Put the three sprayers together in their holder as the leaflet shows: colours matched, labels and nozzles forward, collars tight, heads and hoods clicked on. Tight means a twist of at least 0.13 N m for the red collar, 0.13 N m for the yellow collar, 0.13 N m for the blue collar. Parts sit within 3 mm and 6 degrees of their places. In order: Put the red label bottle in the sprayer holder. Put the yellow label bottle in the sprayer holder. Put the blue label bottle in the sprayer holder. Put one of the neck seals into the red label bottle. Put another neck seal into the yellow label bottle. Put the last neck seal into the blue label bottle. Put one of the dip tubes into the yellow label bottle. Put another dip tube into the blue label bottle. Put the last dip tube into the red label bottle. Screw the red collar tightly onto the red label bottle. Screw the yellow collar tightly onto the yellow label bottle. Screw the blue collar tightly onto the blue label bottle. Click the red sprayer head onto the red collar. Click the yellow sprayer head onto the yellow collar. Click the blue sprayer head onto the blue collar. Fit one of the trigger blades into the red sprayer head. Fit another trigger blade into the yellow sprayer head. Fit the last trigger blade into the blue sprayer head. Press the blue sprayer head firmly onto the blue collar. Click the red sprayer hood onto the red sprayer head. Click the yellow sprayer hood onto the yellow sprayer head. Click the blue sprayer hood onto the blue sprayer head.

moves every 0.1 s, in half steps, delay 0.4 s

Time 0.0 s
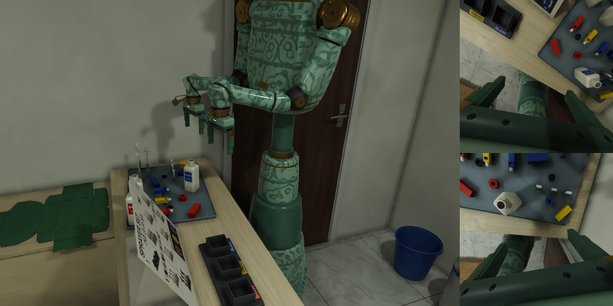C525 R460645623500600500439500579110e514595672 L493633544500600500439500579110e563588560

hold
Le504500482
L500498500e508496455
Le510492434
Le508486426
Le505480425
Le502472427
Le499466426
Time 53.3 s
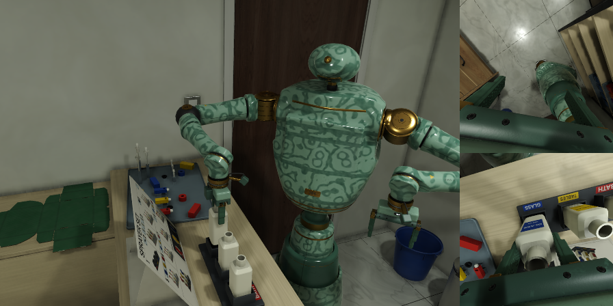C525 R493674490500600500532500405055e462606554 L631678468500600500410500544110e703618472

R501504502
hold
hold
R500510500
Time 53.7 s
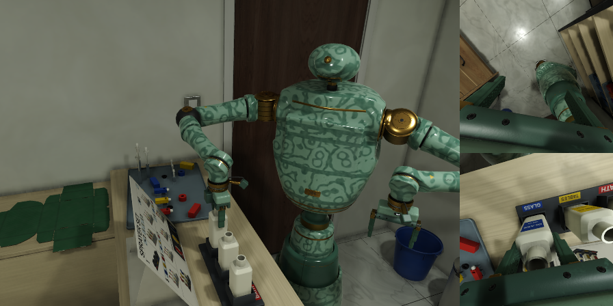C525 R493677489500600500533500406055e463607554 L631678468500600500410500544110e703618472

R500522500
R501530502
R501528502
R501520502
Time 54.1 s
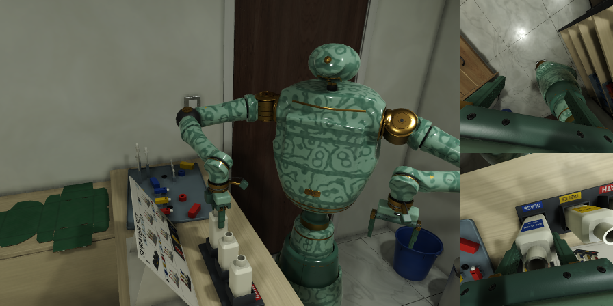C525 R493678489500600500533500406055e463608554 L631678468500600500410500544110e703618472

R500512500500500500518
R500506500
hold
hold
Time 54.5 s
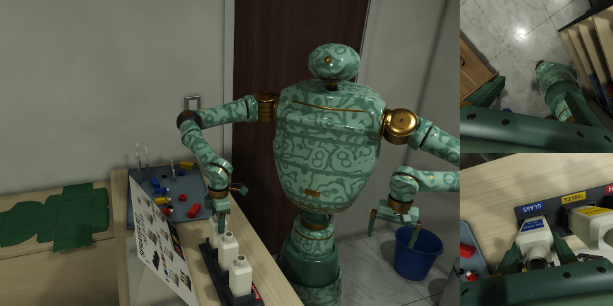C525 R493683490500600500533500406055e463611553 L631678468500600500410500544110e703618472

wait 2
R500482500
R500462500
R502438499
R502422504500504500471
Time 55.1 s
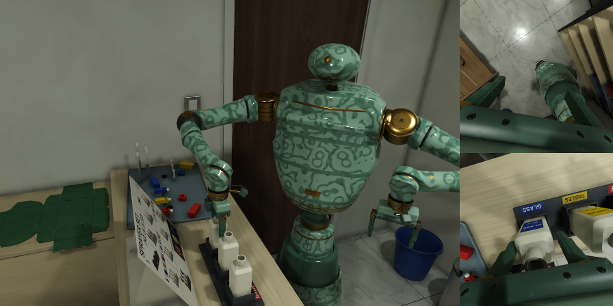C525 R493684490500600500533500406073e463611553 L631678468500600500410500544110e703618472

R486424521500522500500
R467438540500544500500
R451462560502566499500
R440484575502582499500
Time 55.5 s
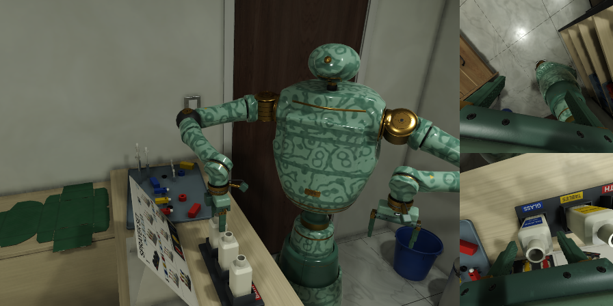C525 R493675489500600500533500406073e462606554 L631678468500600500410500544110e703618472

R437500581502590499500
R433508583500594500500
R432516581500592500500
R433520579502592499500
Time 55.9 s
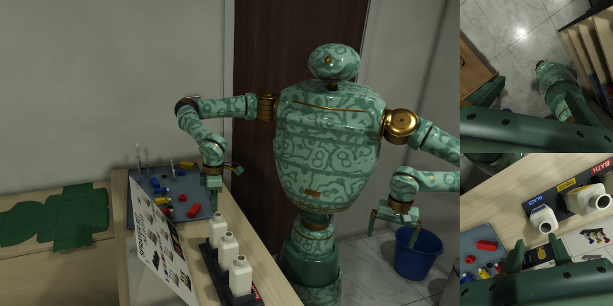C525 R486664499500600500497500400044e460600569 L631678468500600500410500544110e703618472

R433520579502590499500
R434520581503584501500
R435520582501570502500
R437522581501548502500
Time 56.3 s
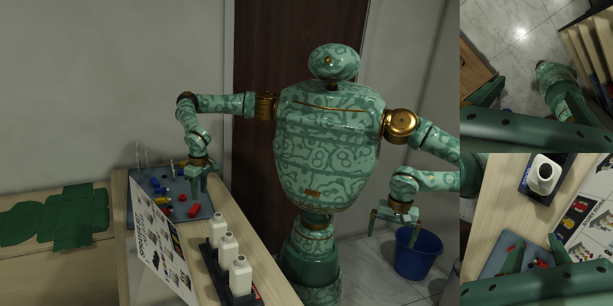C525 R470667518500600499429500430044e460601589 L631678468500600500410500544110e703618472

R437532581500526500500
R436544580
R444564569
R454580554
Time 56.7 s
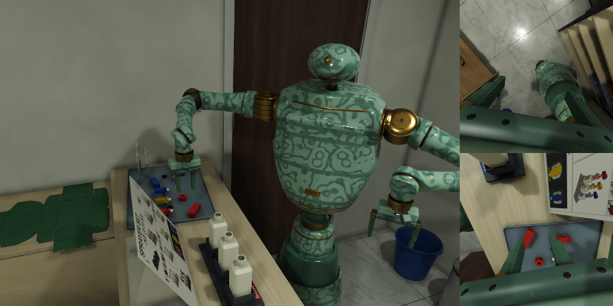C525 R458670532500600500405500470044e465602605 L631678468500600500410500544110e703618472

R464584542
R470580534
R481570524
R490558512
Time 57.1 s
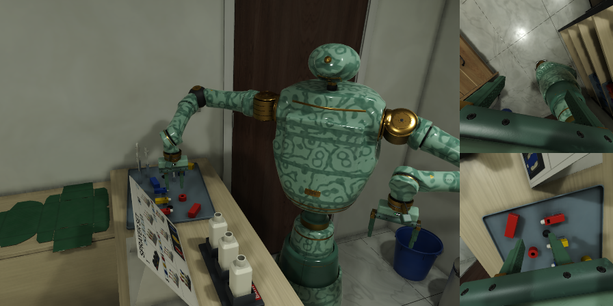C525 R445682548501600500403501477044e468602612 L631678468500600500410500544110e703618472

R497542504
R498528501
R500512500
hold
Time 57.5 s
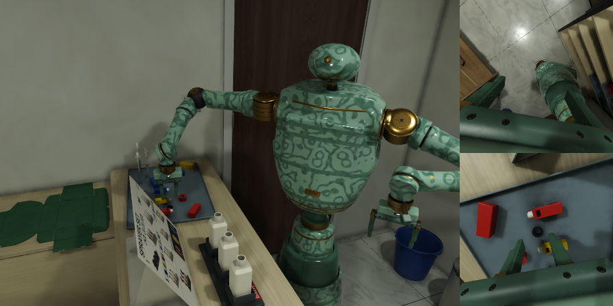C525 R439698554500600500403500477044e466604608 L631678468500600500410500544110e703618472

hold
hold
hold
hold
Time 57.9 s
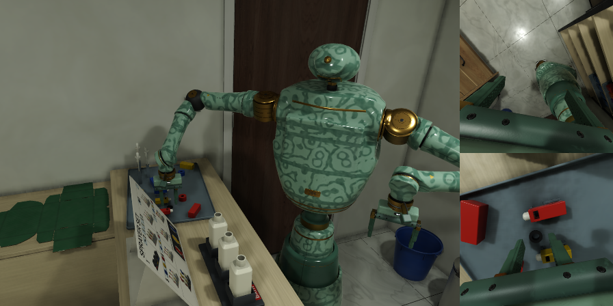C525 R439703555500600500403500477044e465604606 L631678468500600500410500544110e703618472

hold
R501500497
hold
R500500500
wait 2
R501510502
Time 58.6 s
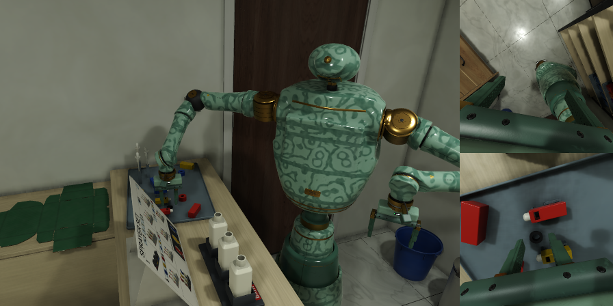C525 R439703554500600500403500477044e465605606 L631678468500600500410500544110e703618472

R501522502
R500522500
R500516500
hold
R503502501
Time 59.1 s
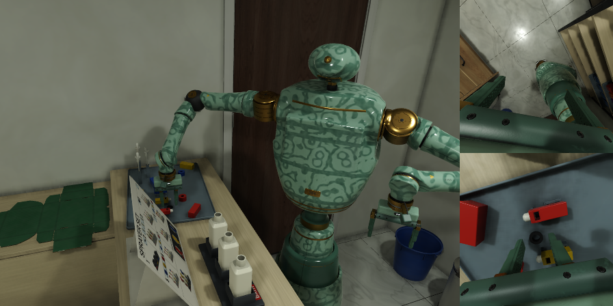C525 R439706555500600500403500477044e465605605 L631678468500600500410500544110e703618472

hold
R500500500500500500460
R500500500500500500460
R500498500500500500470
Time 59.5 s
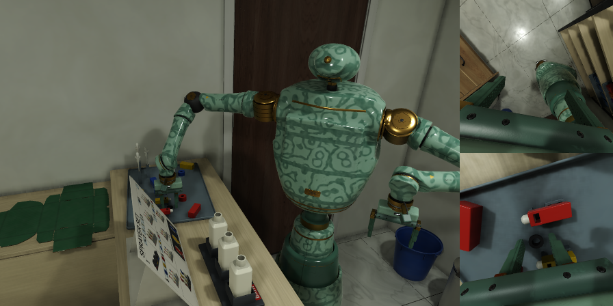C525 R439708555500600500403500477044e464606604 L631678468500600500410500544110e703618472

hold
R500494500
R501484502
R501474502
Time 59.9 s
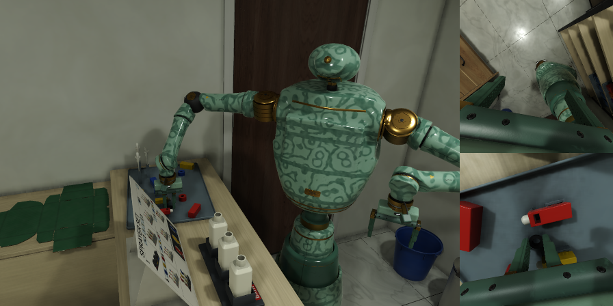C525 R439708554500600500403500477024e464606604 L631678468500600500410500544110e703618472

R501468502
R502472499
R500480500
R499488498
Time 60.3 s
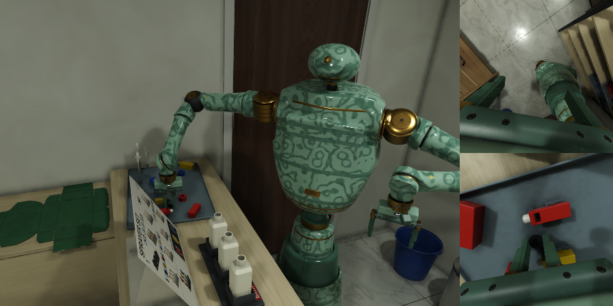C525 R439705555500600500403500477024e465605606 L631678468500600500410500544110e703618472

hold
hold
hold
R504484495
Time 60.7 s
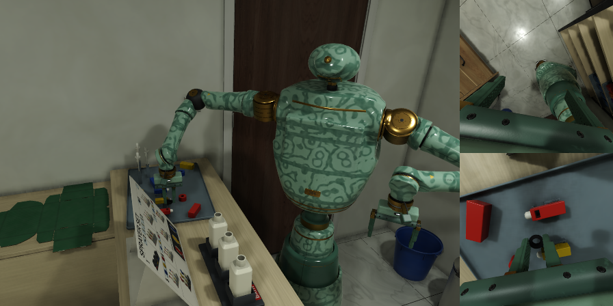C525 R439700554500600500403500477024e466604608 L631678468500600500410500544110e703618472

R506464490
R508436482
R514416475
R519406467
R525404457502500499500
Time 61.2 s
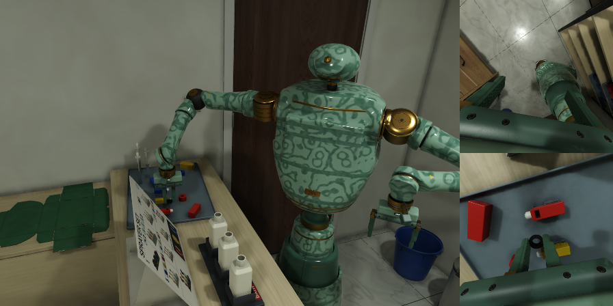C525 R440698554500600500403500477024e467603609 L631678468500600500410500544110e703618472

R534418441
R545434424
R554456414
R558472410
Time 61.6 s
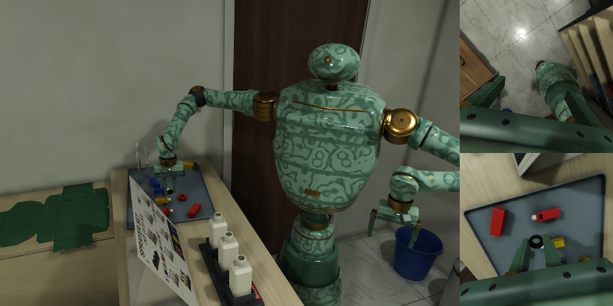C525 R443681548500600500403499477024e468601612 L631678468500600500410500544110e703618472

R560480409
R561484406e476498413
R559488407e482496407
R557486406
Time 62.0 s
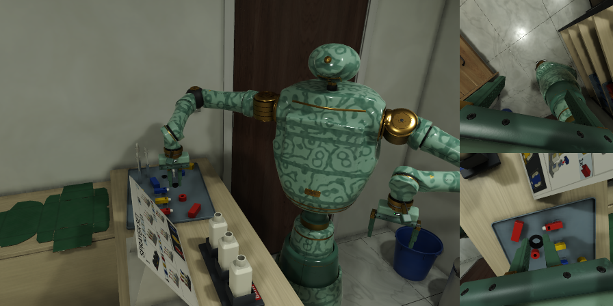C525 R452668532500600501403500477024e463602601 L631678468500600500410500544110e703618472

R559488407
R559486407
R558488405
R556490405
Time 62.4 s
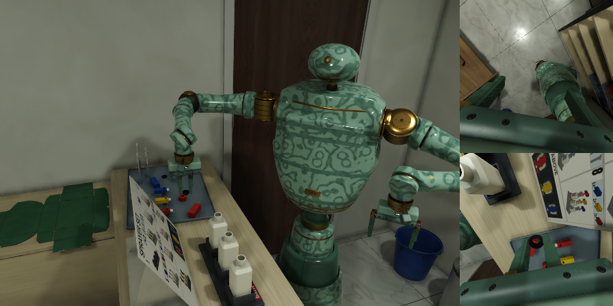C525 R465665512500600501403500477024e459602581 L631678468500600500410500544110e703618472

R556492405
R557494406
R556498405
R556502405
